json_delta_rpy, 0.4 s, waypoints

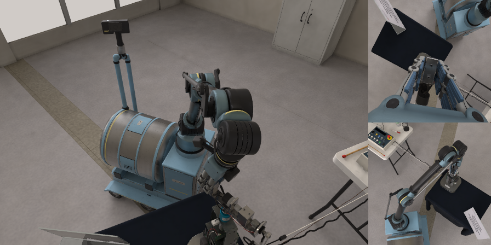R 540 -609 1223, -23 12 -97, 46 89 0, 31. Camera 636 -1049 1888, -27 67 -69, 93 38 0

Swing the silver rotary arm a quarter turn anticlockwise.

{"arm": {"position": {"x": 0.1, "y": 0.7, "z": 0.2}, "rotation": {"roll": 0.0, "pitch": 0.1, "yaw": 0.0}, "grip": 0.20}}
